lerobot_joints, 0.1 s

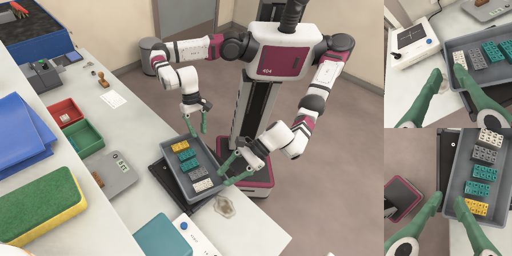R joints 7 84 113 -90 73 -5, 390 -324 94, 38 22 -90, 50 -86 0, 24. L joints 72 -15 34 -146 53 -36, 586 -231 108, 41 -70 -59, -86 -50 0, 24. Torso joints 694. Camera 968 -316 758, -67 -4 -74, -6 100 1
{"right_j1.pos": 7.2, "right_j2.pos": 84.1, "right_j3.pos": 113.2, "right_j4.pos": -90.4, "right_j5.pos": 72.5, "right_j6.pos": -5.0, "right_grip.pos": 24, "left_j1.pos": 71.6, "left_j2.pos": -15.0, "left_j3.pos": 34.2, "left_j4.pos": -145.8, "left_j5.pos": 53.0, "left_j6.pos": -35.8, "left_grip.pos": 24, "t1.pos": 694.4}

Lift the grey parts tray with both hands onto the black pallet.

{"right_j1.pos": 6.6, "right_j2.pos": 83.1, "right_j3.pos": 113.1, "right_j4.pos": -91.3, "right_j5.pos": 72.5, "right_j6.pos": -5.3, "right_grip.pos": 24, "left_j1.pos": 71.4, "left_j2.pos": -15.2, "left_j3.pos": 33.2, "left_j4.pos": -145.5, "left_j5.pos": 51.9, "left_j6.pos": -36.7, "left_grip.pos": 24, "t1.pos": 719.8}
